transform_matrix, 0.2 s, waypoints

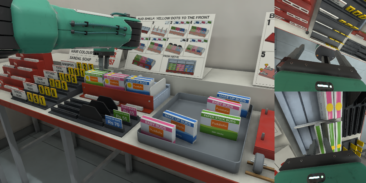R 707 -120 943, -19 5 -98, -96 22 20, 27. L 557 250 1102, 0 0 -100, 0 -100 0, 110. Base. Camera -194 -627 1226, 87 32 -38, 33 -94 -5
right matrix: -0.226 -0.955 -0.191 0.707 -0.974 0.220 0.054 -0.120 -0.010 0.198 -0.980 0.943; gripper: 0.027
left matrix: 1.000 0.000 -0.002 0.557 0.000 -1.000 0.000 0.250 -0.002 0.000 -1.000 1.102; gripper: 0.110
base: 0.000 0.000 0.000

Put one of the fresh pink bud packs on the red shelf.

right matrix: -0.226 -0.955 -0.190 0.707 -0.974 0.220 0.053 -0.120 -0.009 0.197 -0.980 0.943; gripper: 0.033
